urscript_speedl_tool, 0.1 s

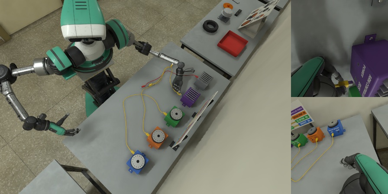R -361 1017 294, 52 57 64, 59 29 -75, 96, tips 15 -12 123, 21 106 124, 4 106 125, -13 107 122, -28 104 102. L 372 1165 607, -11 6 -99, -1 -100 -6, 1, tips 14 -35 124, 16 -57 126, 7 -45 63, -10 -43 56, -22 -42 51. Base. Camera 1207, 8 90 43, 100 -9 0

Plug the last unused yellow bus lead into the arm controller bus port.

speedl(in_tool([0.000, 0.000, 0.000, 0.00, 0.00, 0.00]), a=5) # right
rq_move(0) # right
set_thumb([0.000, 0.000, 0.000]) # right
set_index([0.000, 0.000, 0.000]) # right
set_middle([0.000, 0.000, 0.000]) # right
set_ring([0.000, 0.000, 0.000]) # right
set_little([0.000, 0.000, 0.000]) # right
speedl(in_tool([0.007, 0.002, 0.001, 0.01, 0.08, -0.10]), a=5) # left
rq_move(255) # left
set_thumb([0.000, 0.000, 0.000]) # left
set_index([0.005, 0.010, -0.005]) # left
set_middle([0.000, 0.000, 0.012]) # left
set_ring([0.000, 0.000, 0.000]) # left
set_little([0.000, 0.000, 0.000]) # left
set_base([0.000, 0.000, 0.00])
